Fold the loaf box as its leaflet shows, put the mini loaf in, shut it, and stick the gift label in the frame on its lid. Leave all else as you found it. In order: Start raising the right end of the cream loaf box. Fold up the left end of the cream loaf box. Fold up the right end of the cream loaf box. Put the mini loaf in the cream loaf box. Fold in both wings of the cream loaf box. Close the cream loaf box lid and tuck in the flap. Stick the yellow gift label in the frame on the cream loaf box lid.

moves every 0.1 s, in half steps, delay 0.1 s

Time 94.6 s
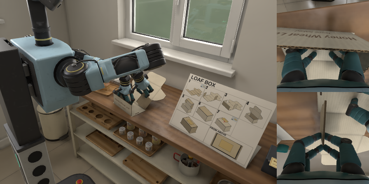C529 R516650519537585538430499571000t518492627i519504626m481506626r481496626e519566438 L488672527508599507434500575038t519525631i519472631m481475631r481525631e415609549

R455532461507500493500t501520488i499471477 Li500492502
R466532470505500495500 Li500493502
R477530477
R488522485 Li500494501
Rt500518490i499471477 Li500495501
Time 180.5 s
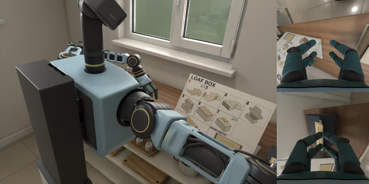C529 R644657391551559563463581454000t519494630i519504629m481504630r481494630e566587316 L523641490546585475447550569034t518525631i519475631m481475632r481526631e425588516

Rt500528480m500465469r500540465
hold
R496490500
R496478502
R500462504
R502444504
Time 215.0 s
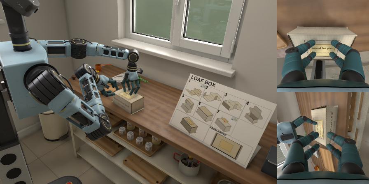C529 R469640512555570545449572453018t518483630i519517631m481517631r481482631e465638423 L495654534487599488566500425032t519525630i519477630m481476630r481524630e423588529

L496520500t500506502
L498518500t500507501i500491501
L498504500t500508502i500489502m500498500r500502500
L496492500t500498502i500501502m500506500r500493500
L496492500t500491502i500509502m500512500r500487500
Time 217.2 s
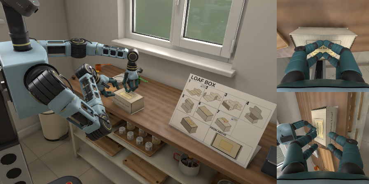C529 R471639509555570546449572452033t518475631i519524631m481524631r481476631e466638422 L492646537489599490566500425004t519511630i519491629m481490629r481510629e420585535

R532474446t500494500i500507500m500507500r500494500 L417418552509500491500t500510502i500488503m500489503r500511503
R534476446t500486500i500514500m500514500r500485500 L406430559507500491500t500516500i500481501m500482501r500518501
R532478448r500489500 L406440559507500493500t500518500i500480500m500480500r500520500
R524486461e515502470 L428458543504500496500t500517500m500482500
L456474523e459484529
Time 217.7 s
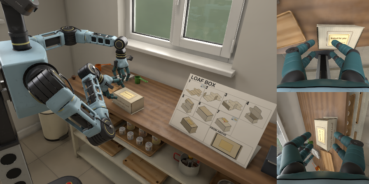C529 R476635500555570546449572452061t518461631i519538631m481538631r481462631e470637413 L478635546495600495566500425055t519536631i519466631m481465631r481534631e402575554

Le485490508
hold
hold
R500498498
R498498498
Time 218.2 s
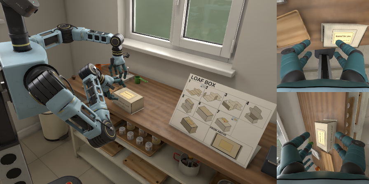C529 R477635499555570545449572452063t518460631i519539631m481539631r481461631e471638412 L475633547495600495566500425063t519540631i519461631m481460631r481540631e399574555

hold
hold
hold
R498498496
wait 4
L525518473504500498500t500498500i500504500m500504500r500496500
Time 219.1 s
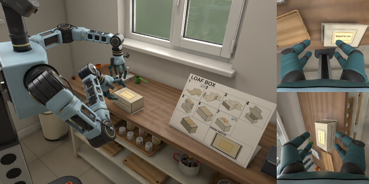C529 R477634499555570545449572452063t518460631i519539631m481539631r481461631e471638412 L475633547495600495566500425063t519540631i519461631m481460631r481540631e399574555

L550538448507500493500t500492499i500512499m500512499r500488499
L570554425509500491500t500495500i500508500m500508500r500492500
R500500498 L575564419509500491500t500485498i500521496m500521496r500479496
L564578426509500489500t500500501i500497500m500498500r500502500
L549588440509500489500t500502500e549540452
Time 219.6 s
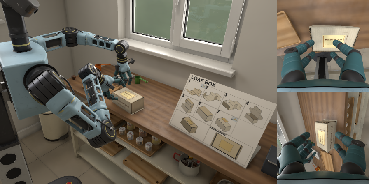C529 R477634499555570545449572453063t518460631i519539631m481539631r481461631e471638412 L488645535499600500566501425040t519530631i519474630m481474630r481526630e410579547

L530578460e530532466
L514556478t500503500r500506501
L503534490
L499520494
L498512496m500499500
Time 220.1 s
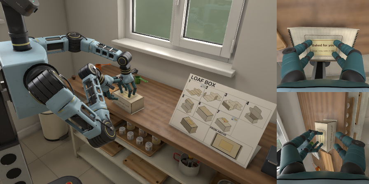C529 R477634499555570545449572452063t518460631i519539631m481539631r481461631e471637412 L491654531502600503566501425053t519534631i519466631m481466631r481534631e414583543

hold
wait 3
L498496496
L498484498t500494500i500506501m500506501r500495501
L498486498t500488500i500512500m500512500r500488500
L496492500t500488500i500512500m500512500
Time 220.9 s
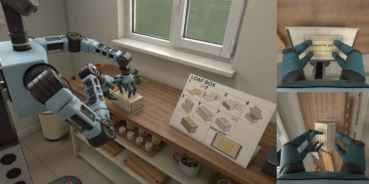C529 R477635499555570545449572452063t518460631i519539631m481539631r481461631e471637412 L491653531502600502566500425048t519532631i519468631m481468631r481532631e414583543

L496508500t500496499i500506499m500507499r500493499
L496520500t500486496i500522493m500522493r500478493
L496520500t500496499i500506499m500506499r500494499
L498510500t500487496i500518494m500518494r500482493
L498492500t500505502i500492503m500491503r500509503
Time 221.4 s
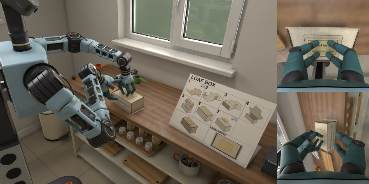C529 R477634499555570546449572453063t518460631i519539631m481539631r481461631e471637412 L491655531502600502566500425013t519516629i519487628m481487628r481513628e414584543

L500480500t500500502i500498503m500492503r500503503
Lt500501503i500497504m500490504r500504504
L498490498i500501502
L496508498t500496501i500504501r500497501
L496518498t500495500i500505500r500496500
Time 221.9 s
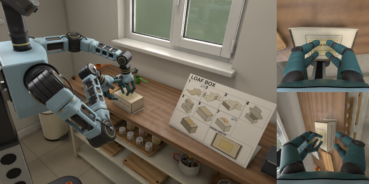C529 R477634499555570545449572452063t518460631i519539631m481539631r481461631e471637412 L491653531502600503566500425013t519515631i519486631m481480631r481514631e414583543

L498518498t500494500i500505500r500496500
L498508498t500494500i500506500r500495500
L498496498t500494500i500505500
L500484502t500506500i500495500m500506500r500504500
L512484513m500507500
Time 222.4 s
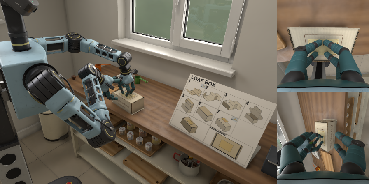C529 R477635499555570545449572452063t518460631i519539631m481539631r481461631e471637412 L491654531502600502566501425000t519508632i519492631m481480631r481510631e414583543

L523490523
L520506520i500496500m500502500
L514520513r500501500
L505520505
L500510502
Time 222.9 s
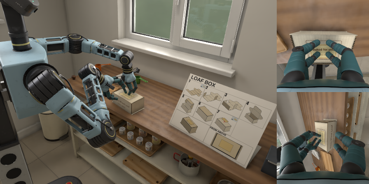C529 R477634499555570546449572453063t518460631i519539631m481539631r481461631e471637412 L494654534502600502566500425014t519515631i519485631m481485631r481515631e416585541

L500498500r500500501
L500486500t500506500i500494500m500493501r500506501
Lt500516500i500484500m500480501r500519501e500486504
L496492500r500520500
L494506497m500488500r500512500
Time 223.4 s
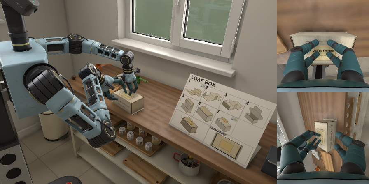C529 R477635499555570545449572452063t518460631i519539631m481539631r481461631e471637412 L494653534502600502566500425038t519528632i519474632m481472632r481528632e416584541

L494518497r500504499
L496518496r500499500
Lm500501500
Lm500501500r500499500
hold
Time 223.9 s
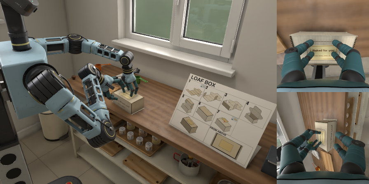C529 R477634499555570546449572453063t518460631i519539631m481539631r481461631e471637412 L494654534502600502566500425046t519531631i519469631m481468631r481532631e416585541

hold
L496492498r500498500
L492470503t500503500i500497500m500499501r500501501
Re500502500 L482436516498500502500m500498501e482464522
L466408534496500504500t500505499i500494499m500495500r500505500e470450534
L444404555493500507500t500504500e457450547
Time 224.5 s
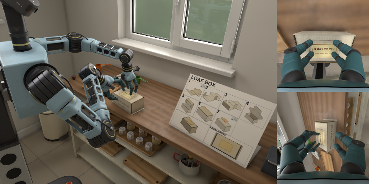C529 R477635499555570546449572453063t518460631i519539631m481539631r481461631e471637412 L491645537501600502566501425054t519535631i519465631m481465631r481534631e414581544

L428416569491500509500t500505500i500495500m500495500r500506500
L412430577491500511500t500504500i500496500m500496500r500505500
L410444575491500511500
L430460555m500498500
L457476531
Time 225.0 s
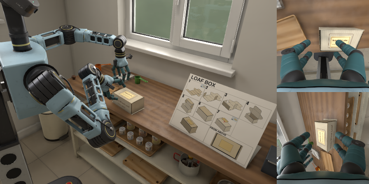C529 R477634499555570546449572452063t518460631i519539631m481539631r481461631e471638412 L476633550496600496566500425063t519540631i519461631m481461631r481540631e401574555

hold
L494496503498500502500
hold
hold
hold
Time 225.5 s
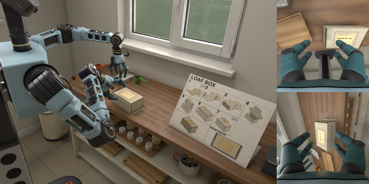C529 R477634499555570545449572452063t518460631i519539631m481539631r481461631e471638412 L475633551495600495566500425063t519540631i519461631m481461631r481540631e399574556

hold
L498498498
hold
hold
hold
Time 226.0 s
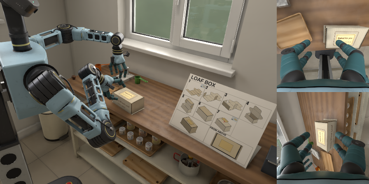C529 R477634499555570545449572452063t518460631i519539631m481539631r481461631e471638412 L475633551495600495566500425063t519540631i519461631m481461631r481540631e399574556

hold
hold
hold
hold
hold
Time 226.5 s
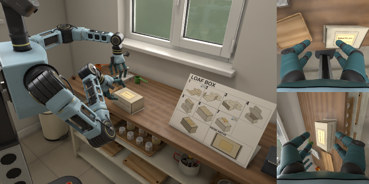C529 R477634499555570545449572452063t518460631i519539631m481539631r481461631e471638412 L475633551495600495566500425063t519540631i519461631m481461631r481540631e399574556

done
